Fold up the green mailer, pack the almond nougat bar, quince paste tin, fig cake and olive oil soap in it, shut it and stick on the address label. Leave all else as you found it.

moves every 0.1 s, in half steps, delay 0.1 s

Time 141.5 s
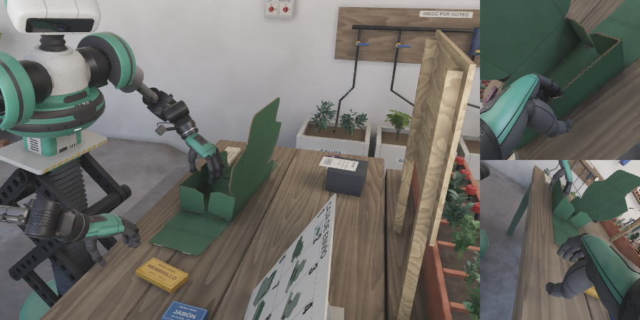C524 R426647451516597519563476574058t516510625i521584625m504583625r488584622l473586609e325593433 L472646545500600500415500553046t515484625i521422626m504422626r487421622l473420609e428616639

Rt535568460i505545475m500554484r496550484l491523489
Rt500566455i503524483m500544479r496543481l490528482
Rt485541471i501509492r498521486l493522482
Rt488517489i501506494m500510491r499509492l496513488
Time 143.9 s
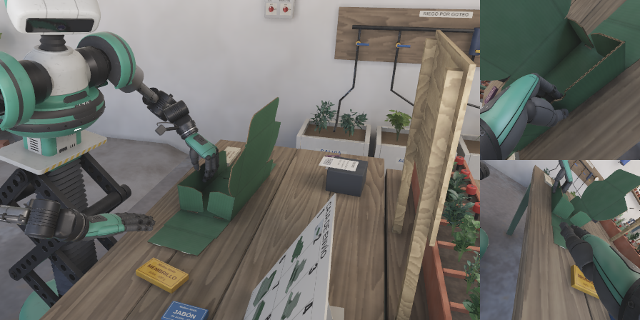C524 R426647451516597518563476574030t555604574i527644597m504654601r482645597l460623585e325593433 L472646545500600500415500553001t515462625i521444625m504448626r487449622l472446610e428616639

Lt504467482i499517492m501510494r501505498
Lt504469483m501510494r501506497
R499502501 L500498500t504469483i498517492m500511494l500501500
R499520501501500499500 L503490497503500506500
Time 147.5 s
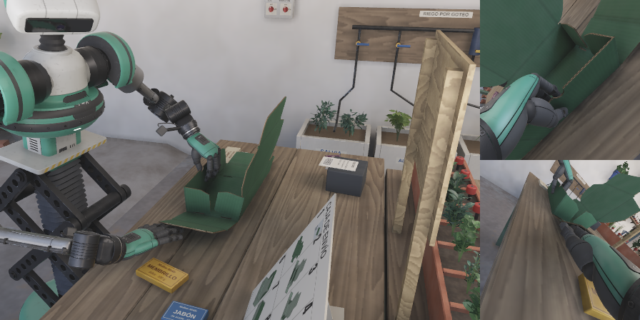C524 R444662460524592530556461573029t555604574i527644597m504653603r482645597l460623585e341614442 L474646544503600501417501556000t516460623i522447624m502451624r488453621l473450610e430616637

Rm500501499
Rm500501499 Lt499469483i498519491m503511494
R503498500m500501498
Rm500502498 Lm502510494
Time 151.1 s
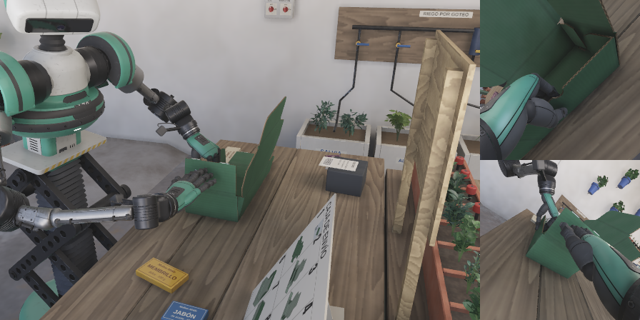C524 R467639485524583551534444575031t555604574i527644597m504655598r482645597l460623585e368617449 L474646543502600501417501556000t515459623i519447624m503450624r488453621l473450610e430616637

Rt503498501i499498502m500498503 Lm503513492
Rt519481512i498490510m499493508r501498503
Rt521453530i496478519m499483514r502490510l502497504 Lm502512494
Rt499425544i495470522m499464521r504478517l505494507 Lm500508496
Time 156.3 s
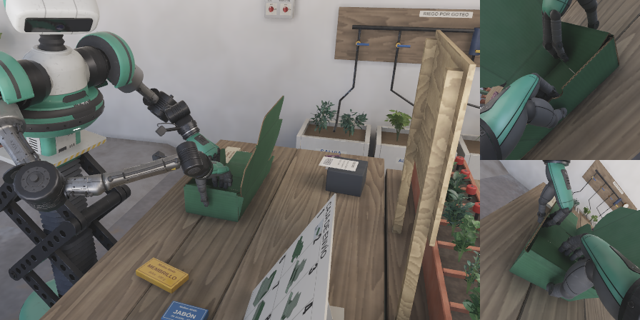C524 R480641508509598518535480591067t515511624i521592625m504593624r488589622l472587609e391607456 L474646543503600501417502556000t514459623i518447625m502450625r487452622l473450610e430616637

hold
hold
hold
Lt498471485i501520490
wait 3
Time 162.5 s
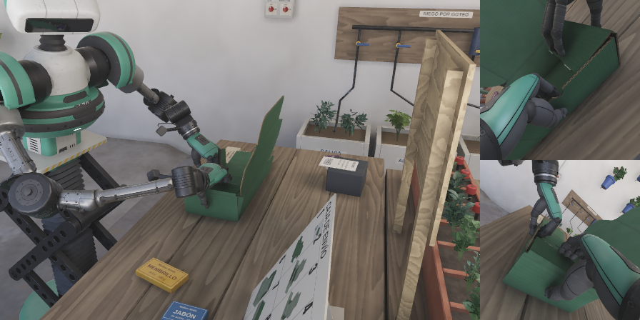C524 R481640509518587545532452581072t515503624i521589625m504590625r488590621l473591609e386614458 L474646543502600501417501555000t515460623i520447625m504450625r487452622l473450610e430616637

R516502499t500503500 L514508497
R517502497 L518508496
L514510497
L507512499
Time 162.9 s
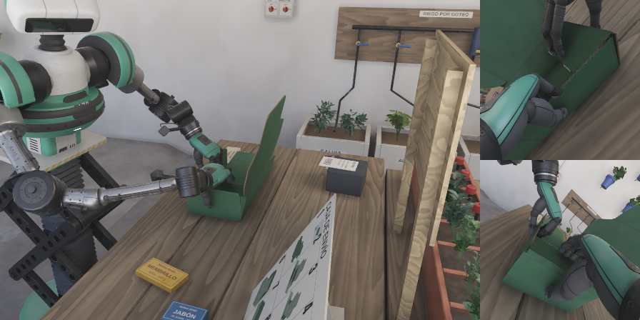C524 R483640509518587545532452581071t515503624i521589625m504590625r488590621l473591609e388613459 L476646543502600502417501555000t515460623i520447625m504450625r487453622l473450610e431616636

hold
Rt501503500
R503502500
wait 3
Rt501503501 L503504500
L503498500
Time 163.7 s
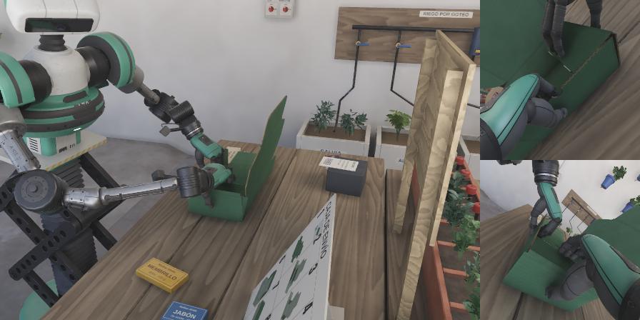C524 R484640509518588545532452582071t515504624i521589625m504590625r488590621l473591609e388613459 L477646543502600501417501555000t514460623i520447625m504450625r487453621l473450610e431616636

R503500500500504500500i500500501 L507498499501504501500
R500500500500508500500 L510498499500508500500
R500502503500508500500 L511498500499508501500
R501502504501508499500t501501500i500501500r500498500l499500500 L508498500499508501500
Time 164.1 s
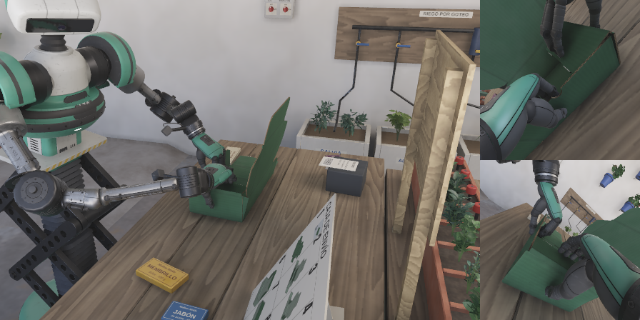C524 R484640508519588544534452581070t515505625i521590626m504590625r488590621l473591609e387614459 L478646543502600502418500557000t514460623i520447625m504450625r487453622l473450610e432616636

R501502504t501505500i500499500m500498500r500495500l500497501 L507506499500506500500
Rt501507500i500497500 L503512500t499472486i499519491r500502499
L500510500
Rt501507500m500498500l500499499
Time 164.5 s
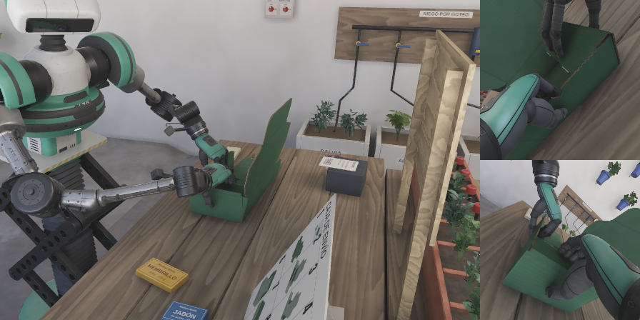C524 R484640509521587544537451579070t514504625i521589626m504589625r488586621l473588610e386615459 L480647543501600502420500560000t515460624i521447625m504450625r487453621l473450610e432615636

Li498518491r501500500
Rt501506500m500499500
Rt501503500i500501500 Lt499478491i499514494m501507496
R499498501504496499500t501502500m500501500 Lt499492497i501505498m500502498
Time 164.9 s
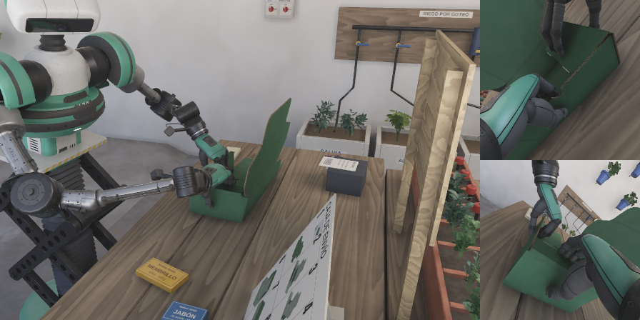C524 R484640509521587544537451579068t514505624i521588626m504588625r488585621l474583611e386615459 L480647543502600502420500560000t515460624i520447625m504450625r487453622l473450610e432615636

R497498500509494497500t501502500 L499498499t500501500i501500500m500499500r499500500
R499498499509494497500t501502500 L497462497i500499500r499499500l500498500
R499498499509498497500t501501500i500501499 L501422496t499501500i500498500m500498500r499498500l500497500
L506400497499498499500t500501500i500498500m500497500r500497500l500496500
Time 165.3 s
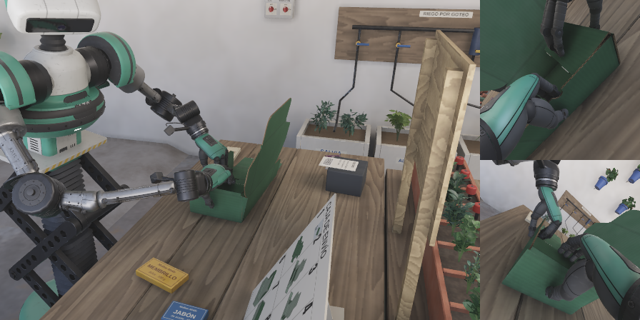C524 R484640509521585548534448578069t514505624i521589626m504589625r488585621l474583611e386615460 L479644543501600502420500561001t515463624i522445625m504449625r487453622l473450610e433615636

L510400496497494497500t500505500i500494500m500493500r500493500l500493500e540482478
Rt500502500i500498500m500498500r500497500l499502498 L521404490496490496500t500511500i499489500m500488500r500485500l500483500
Rr499500500l499507498 L531406484493486493500t500515500i499485500m500485500r500482500l500482500
Rr500498500l499500499 L540406481492484491500t500517500i499483500m500483500r501482500l500481500
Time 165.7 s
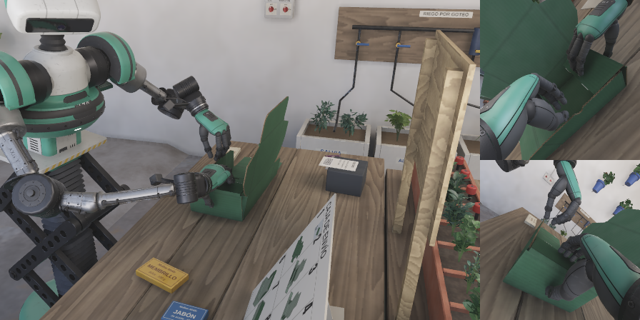C524 R484639509521584550533446577069t515505624i521590625m504589625r488585621l474584611e386616460 L482624542504600500418503557013t515468624i522438625m504441625r487444621l473440610e441612631

L543406478493484490500t500518500i500482500m500482500r501482500l500482500
L544406477494484491500t500513500i500487500m500484500r501487501l500485499
L544408477494484491500r500488500l500491499
L549414473494488491500
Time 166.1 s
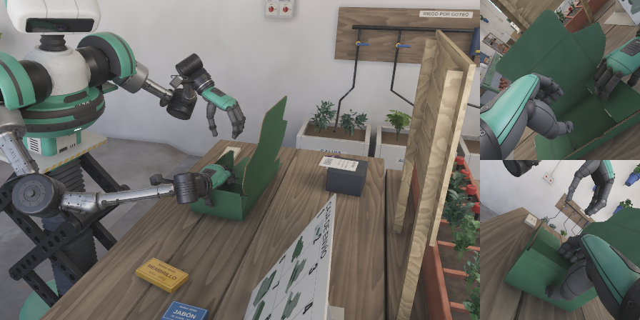C524 R484639509521584550533446577068t515505624i521588625m504588625r488583622l473584610e386616460 L491604537510599495413511547056t515489624i521417625m504419625r488421622l472415610e450608619

L556422468496494493500
L559428466497496494500
L559430463496496493500
L563438462496496493500
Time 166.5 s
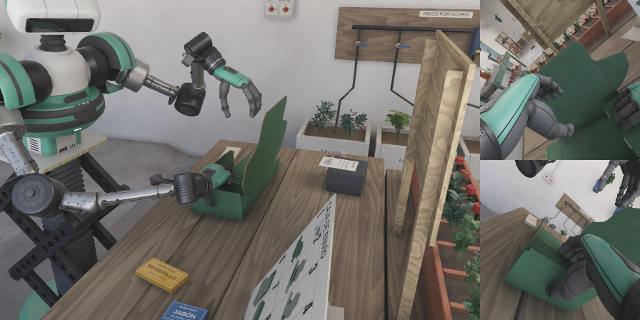C524 R484639509521584550533446577068t515505624i521588625m504587625r488583622l473584610e386616460 L502587531515599493410516541062t515492624i521415625m504415625r487414622l472412609e459600607

L567448460497496494500
R500500500 L577466456
L577488456
L549530473
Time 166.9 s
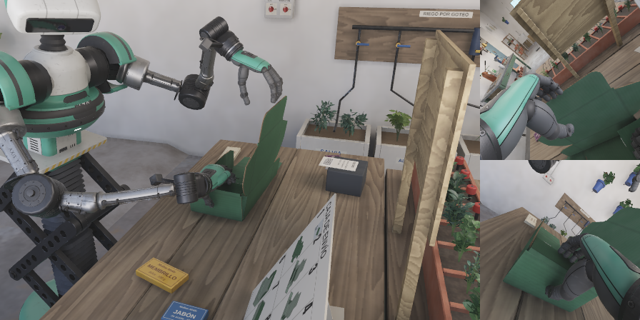C524 R484639509521584550533446577068t515505624i521588625m504587625r488583622l473584610e386616460 L514577523518598492410519539062t515492624i521415625m504415625r487414622l472412609e464590595

L509564494
L474556511
L457522519e491526534
L452502522
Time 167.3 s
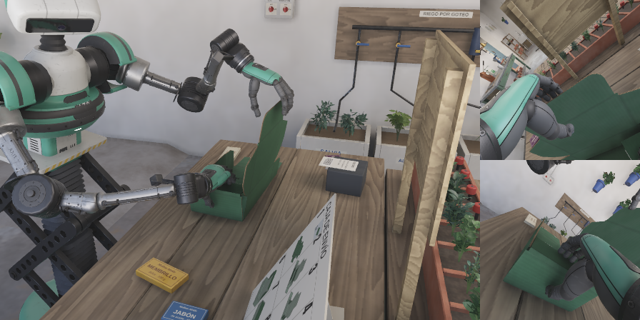C524 R484640509521584550533446577067t515506624i521588625m504587625r488583621l473584610e386616460 L521585519518598492410520539062t515492624i521415625m504415625r487414622l472412609e463594595

L452502519
L453502520500500500500
L452500522
L452500522
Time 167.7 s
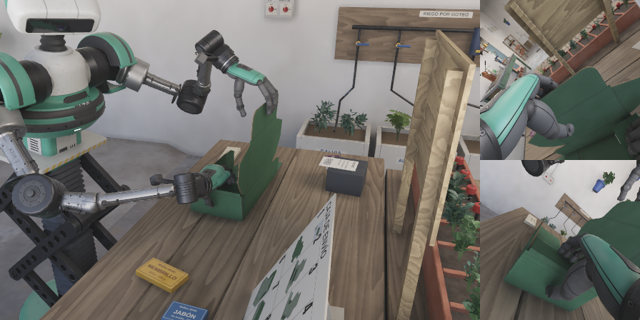C524 R484639509521584550533446577067t515506624i521588625m504587625r488583621l473584610e386616460 L511585523519598492410521538062t515492624i521415625m504415625r487414622l472412609e461597601

L453500520
L470500512
hold
Rt500502500i500499500m500499500r500498500l500499500
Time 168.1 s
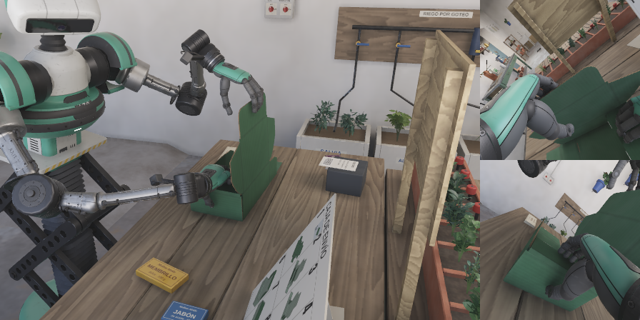C524 R484639509521584550533446577067t515506624i521588625m504587625r488583621l473584610e386616460 L502585527519598492410521538062t515492624i521415625m504415625r487414622l472412609e460599605

L500500500
hold
Rm500499500
hold
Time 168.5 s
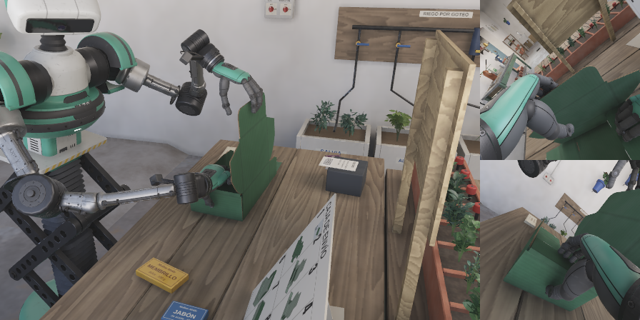C524 R484640509521584550533446577066t515506624i521588625m504587625r488582622l473583610e386616460 L502586527519598492410521539062t515492624i521415625m504415625r487414622l472412609e460599604

R497498500
hold
hold
hold
L514476495497498494500
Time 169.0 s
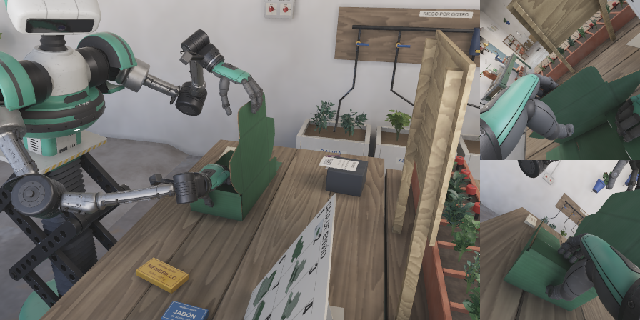C524 R484639509521584550533446577066t515506624i521588625m504586625r488582622l473583610e386616460 L502586527519598492410521539062t515492624i521415625m504415625r487414622l472412609e460599604

L526456492495498489500
L508456509496500490500
L478472532499500493500
L455492552501500499500
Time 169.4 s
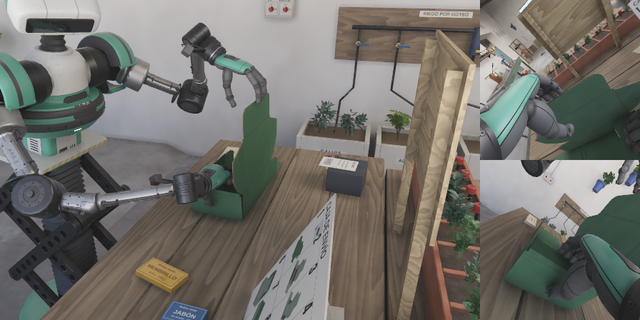C524 R484639509521584550533446577066t515506624i521588625m504586625r488582622l473583610e386616460 L504578528525596490411527537062t515492624i521415625m504415625r487414622l472412609e461597603

L449514557501500504500
L465548545504500510500
L485576528505500514500e472528543
L498588518507500516500
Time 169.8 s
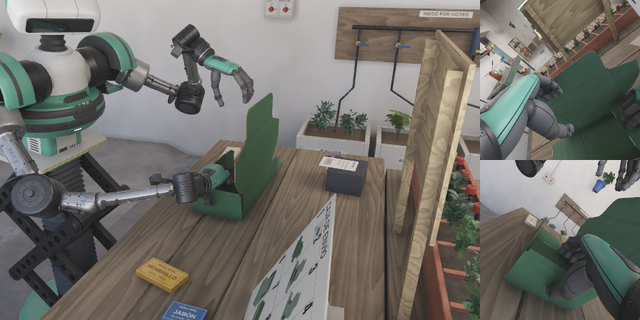C524 R484639509521584550533446577065t515506624i521588625m504586625r488582622l473583610e386616460 L496584538521597491410523538062t515492624i521415625m504415625r487414622l472412609e458600612

L501588518507500516500
L500586520507500516500
L500586517505500514500
L503586509505500511500
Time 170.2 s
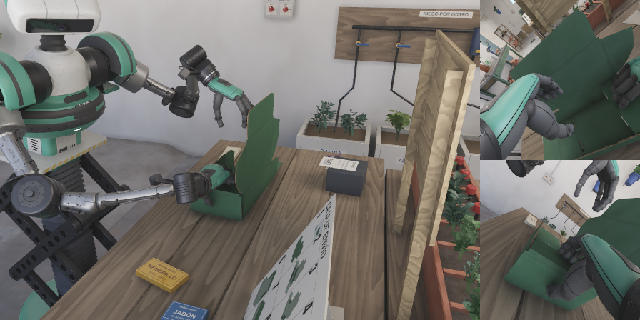C524 R484639509521584550533446577065t515507624i521588625m504586625r488582622l473583610e386616460 L495603542510599496408511539062t515492624i521415625m504415625r487414622l472412609e451606620

L504588504504500507500
L506590503503500506500
L506590503501500507500
L508590503503500506500
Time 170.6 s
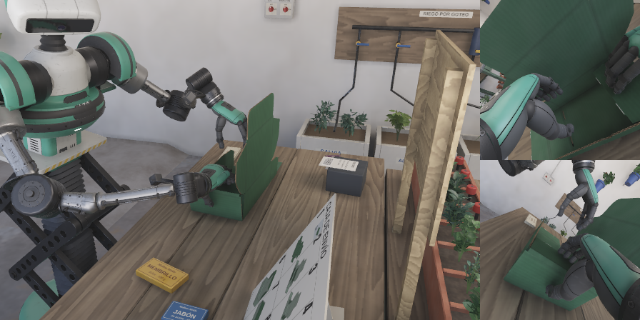C524 R484639509521584550533446577065t515507624i521588625m504586625r488582622l473583610e386616460 L496621543504600498408505539062t515492624i521415625m504415625r487414622l472412609e445611625

L508590503503500506500
L507588504501498504500
L504580504501498504500
L503568503
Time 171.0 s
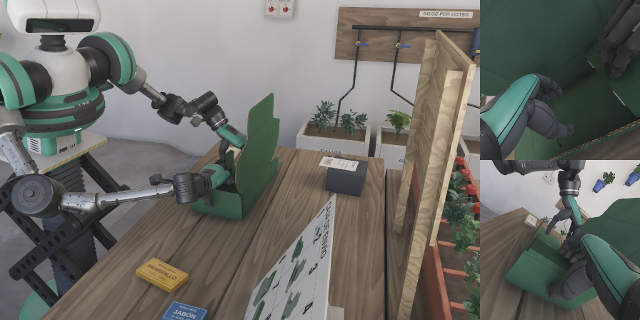C524 R484639509521584550533446577065t515507624i521588625m504586625r488582622l473583610e386616460 L498640544500600500408500538062t515492624i521415625m504415625r487414622l472412609e440615627

L501558499
L500546497e490504504
L500536497
L500524500
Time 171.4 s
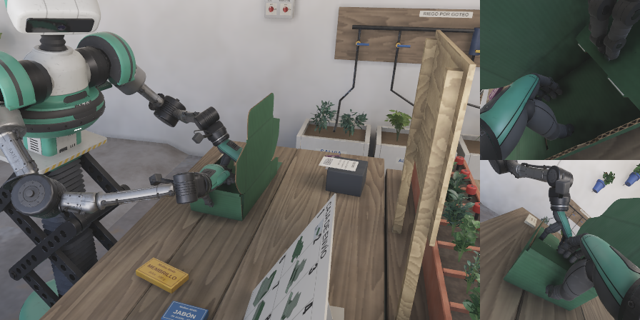C524 R484639509521584550533446577065t515507624i521588625m504586625r488582622l473583610e386616460 L498651544500600500408499538062t515492624i521415625m504415625r487414622l472412609e437618628

L497520500
hold
hold
hold
R501502504l500501500 Lm500499501
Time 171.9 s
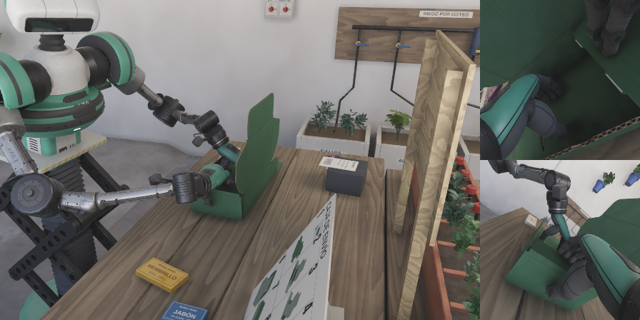C524 R483639509521584550533446577065t515507624i521588625m504586625r488582622l473583610e386615460 L498653543500600500408500538062t515492624i521415625m504415625r487414622l472412609e436618628

R501502507i500499500r500502500l500502500 Li500499500
R503500509496498501500i500498500r500504500l500503500
R503500509491498503500m500499500r500504500l500503500
R504502510483500508500t501502500l500503500
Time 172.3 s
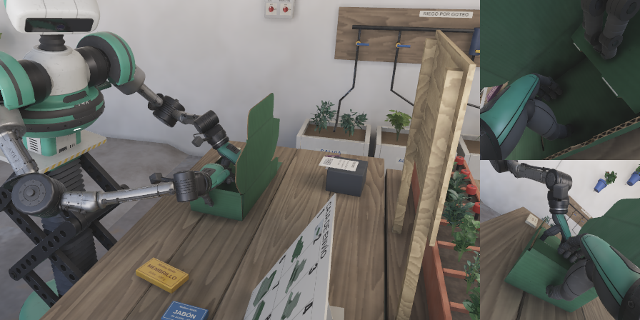C524 R484639510521585548533447578065t515506624i521586625m504586625r488584622l472586610e386615460 L498653543500600500408500538062t514492624i521414625m504415625r487414622l472412609e436618628

R505504511474500511500e520474486 Lt501500501
R508504511470500512500
R507506510470500512500t501502501l500501499
R506506509472500511500l500502499
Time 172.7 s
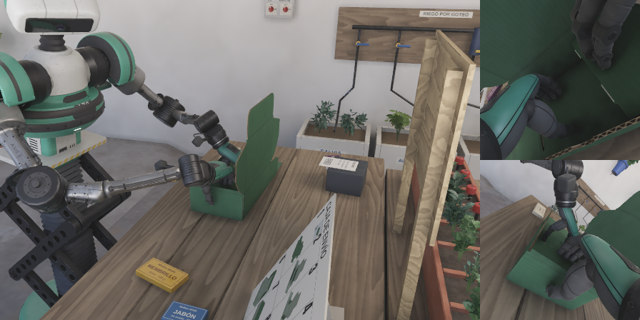C524 R484641512514594532536465586063t515507624i521586625m504586625r488586621l472589609e390611458 L498653543500600500408500538062t515491625i521414625m504415625r487414622l472412609e436618628

R503506506476500509500
R503504503t500502500l499503499
Rl499502499 Lm500498501
Lt502501500
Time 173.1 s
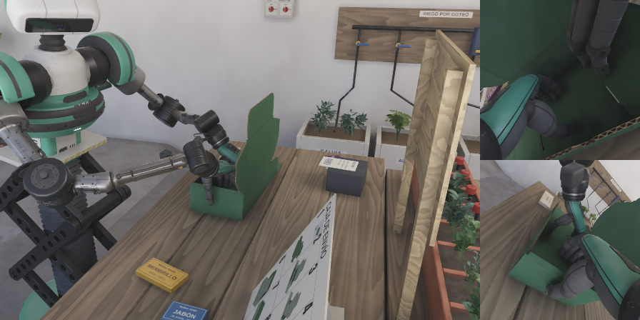C524 R484642512508598520538479590063t515508625i521586625m504586625r488586621l473587610e394607458 L498653543500600500408500538062t515491625i521414625m504415625r487414622l472412609e436618628

hold
R503500500499500501500l500503499
Rt499501499 Lt502501499
R501504499496500501500t499499499i500494500r500494500l500500499
R499508493491500503500t500499500i500488500r500489500l499494499
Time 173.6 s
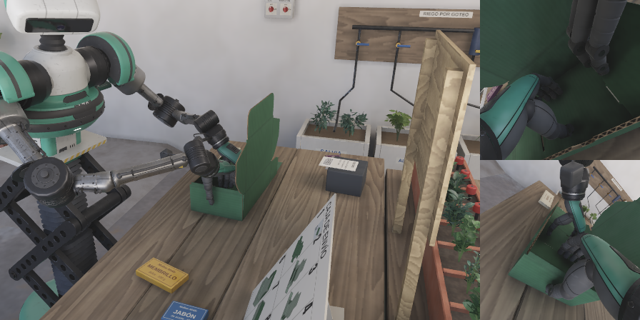C524 R484642512508598519538479590063t515508624i521586625m504586625r488586621l473586610e395607459 L498653543500600500408500538062t515492624i521414625m504415625r487414622l472412609e436618628

R497510489489500505500t500502500i500499500r500495500l499496499
R497512489484500507500t500510500i500499500m500498500
R497512491484500507500i500501500 Lt502501501m500497501
R499510493484500507500t500508500i500497500m500497500r500499500l500499500
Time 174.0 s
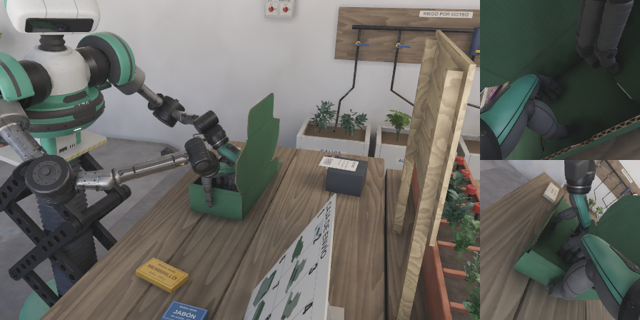C524 R484644510505599511538487592058t515510624i521582625m504585625r488579622l472581609e396605458 L498653543501600500408501539063t515492624i521414625m504415625r487414622l472412609e436618628

R500508494489500505500t500506500i500495500m500496500r500497500l500497500
Rt500505500i500494500m500496500r500496500l500497500
Rt500504500i500494500m500496500r500496500l500497500
Rt500504500i500494500m500496500r500496500l500497500
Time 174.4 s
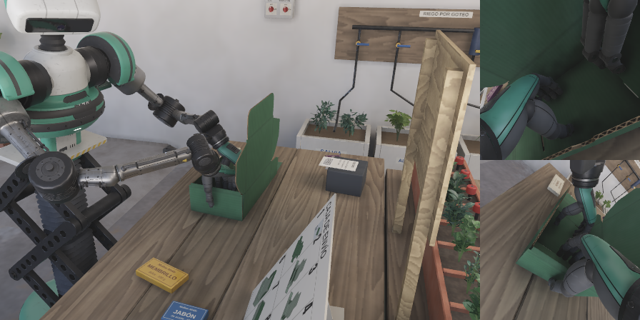C524 R483645509502600504539496592046t515520624i521580625m504581625r488577622l472578609e397603459 L498653543500600500408500539062t515492624i521414625m504415625r487414622l472412609e436618628

Ri500494500m500496500r500496500l500497500
Rt500504499i500494499m500496499r500496500l500497500
Rt500505499m500496499r500496500l500497500
Rt500506499i500495500l500497500
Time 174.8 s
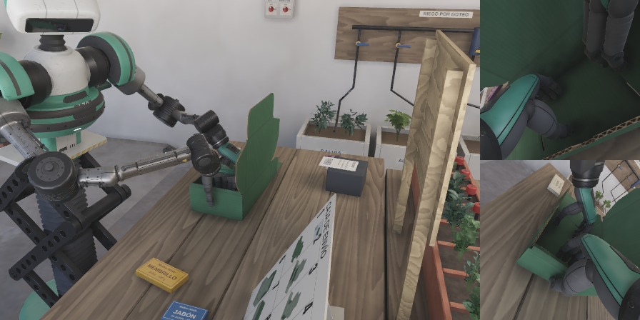C524 R483645509502600504539496592038t515522624i521575625m504576625r488573622l472574609e397603459 L498653543500600500408500539062t515492624i521414625m504415625r487414622l472412609e436618628

Rt500507499i500496500m500498500r500499500 Lm500496501
R501500501t500509498i500495499m500498500r500499500l500498500
Rt501510498i500494499m500497500r500498499l500498500
Rt501511498i500494499m500497500
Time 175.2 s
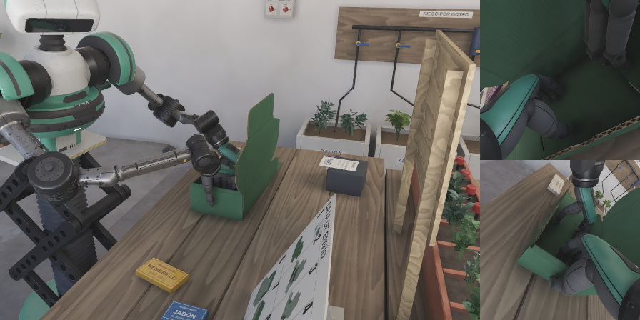C524 R483645509502600504539496592034t515524624i521572625m504573625r488572622l472572609e397603459 L498653543500600500408500539062t515492624i521414625m504415625r487414622l472412609e436618628

Rt501511498i500494499m500497500l500498500
Rt501513497i500494499m500497500r500499500 Lm499496501
Rt501514496i499493499m500497499l500498500
Rm500497499
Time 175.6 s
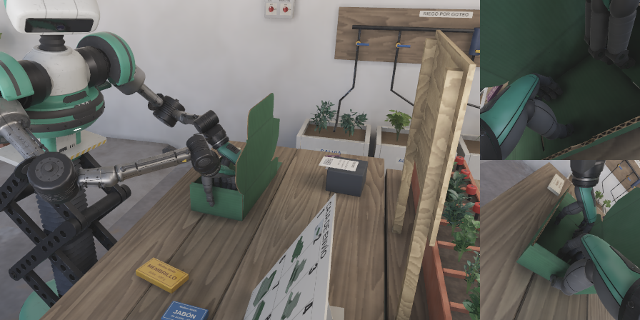C524 R483645508502600503539496592027t515527624i521568625m504570625r488569621l472569609e397604458 L498653543500600500408500539062t515492624i521414625m504415625r487414622l472412609e436618628

R501500504500500500500t501511498i500496500m500498500l501498500 Lm500496501
Rt500507499i500499500m500500501
Rt501508499
R503502503496500501500t502519494i500494498m500498499r500499500
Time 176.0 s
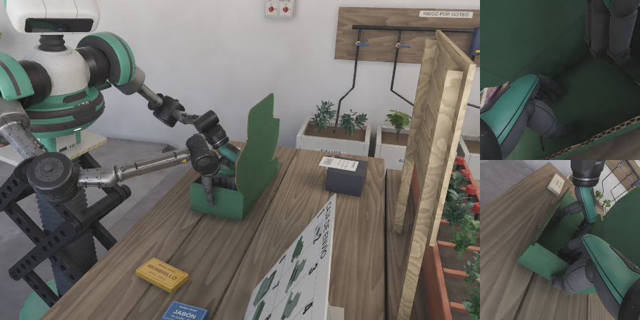C524 R483645508502600503539496592025t515527624i521567625m504568625r488569621l473567609e397604458 L498653543500600500408500539062t515492624i521414625m504415625r487414622l472412609e436618628

R501506499490500504500t502522493i500492498m500497499r500498500 Lm500495501
R499510496489500505500t502523492i500490497m500495498l500498500
R499510496490498504500t502521493i500491498m500496499r500498500
R499510499494498503500t502519493i500491497m500496499r500498500l500498500
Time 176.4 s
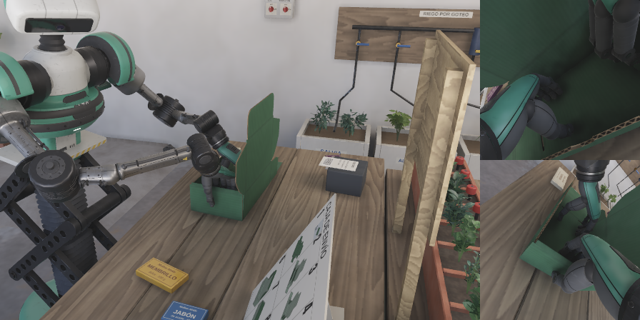C524 R482646507499600497539503592013t515535622i521562624m504564623r488567621l473566609e398602459 L498653543500600500408500539062t515492624i521414625m504415625r487414622l472412609e436618628

R500510500t502517494i499491498m500497500r500498500l500498500
R501510501t502517494i499490497m500497500r500498500 Lt503502500
Rt502518494i499489497m500496500r500498500l500498500
Rt503519493i500488496m500495499r500497500l500498500
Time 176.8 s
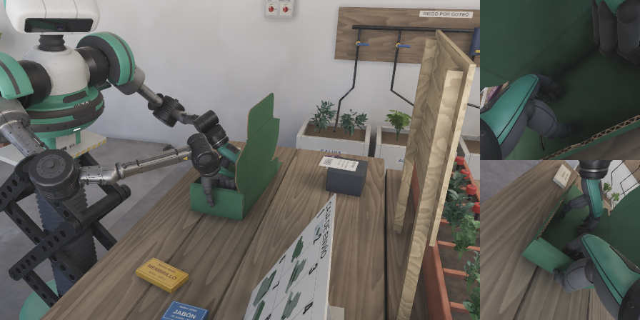C524 R482647506499600495538505592007t515539621i521560624m504562623r488565621l473564609e398602458 L498653543500600500408500538062t515491624i521414625m504414625r487414622l472412609e436618628

Rt503521492i500487496m500495498l500498500
Rt503522491i500487496m500494498r500497499l500498500
Rt503523490i499486495r500497499 Lt503503500
Rt503524489
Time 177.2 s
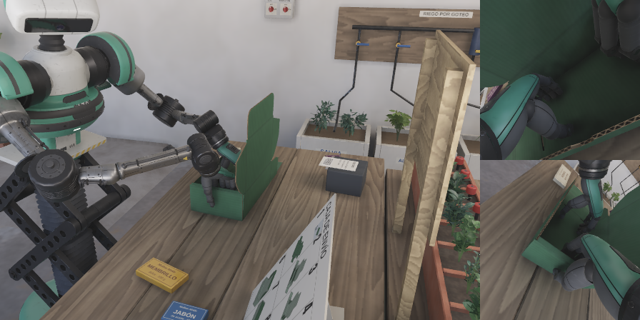C524 R482647506499600495538505592005t515539622i522559624m504560624r488561620l473561609e398602458 L498653543500600500408500539062t515491624i521414625m504414625r487414622l472412609e436618628

Rt503525488i499486494m500494497 Lt503503501m501496501
Rr500499500
hold
Rr500498500
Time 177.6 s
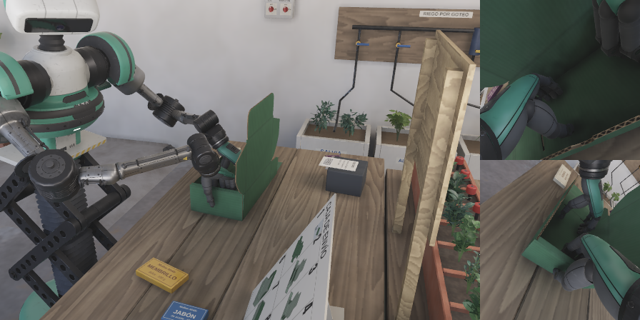C524 R482647506499600495538505592004t515540622i521559624m504559623r488560620l473561609e398602458 L498653543500600500408500538063t515492625i521414625m504414626r487414622l472412609e436618628

Rm501494497 Lt501499500i500502500m499500500
Rt503524489 Lt500493499i500505500m500502499
Lt501488499i500507500m500504499
Rt503523490r500498499 Lt501489499
Rt501511496i499494498m500497499r500499500 Lt501493500i500502500m500502500
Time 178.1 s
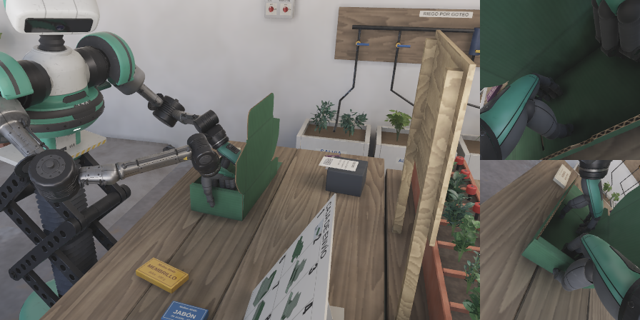C524 R482647506499600495538505592004t515540622i521559624m504559623r488559621l473561609e398602458 L498653543500600500408500538059t515490624i521417625m504415625r487414622l472412609e436618628

Rt500500499i500501500m499500500r500501500 Lt501497500i500501500m500499500
Rt500499500m500501500l500501500 Lt501499500i500499500
Rt500500499i500502500m500502500r500502500l500502500 Lt501500500
Rt501500500i500502500m500503500r500503500l500503500 Lt500501500
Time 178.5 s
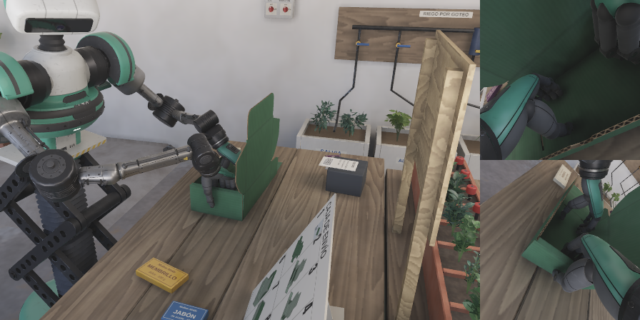C524 R482647506499600495538505592009t515536622i521560624m504560623r488560621l473561609e398602459 L498653543500600500408500538056t515488624i521418625m504416625r487414622l472412609e436618628

Rt501500500i500503500m500504500r500504500l500504500 Li500498500
Rt500493501i500507500m500508501r500507501l500509500 Lt500501500m500499500
Rt500490502i500508501m500508502
Rt500490502i500507501m500505501r500504501 Lm500499501
